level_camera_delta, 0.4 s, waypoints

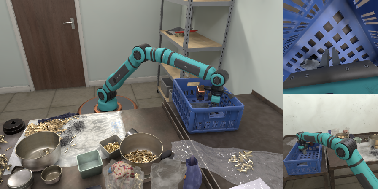R 443 691 1070, 0 100 0, -37 0 -93, 10. Camera 1511, 0 47 88, 100 -1 0

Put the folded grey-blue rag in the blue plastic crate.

R484484547500432500497
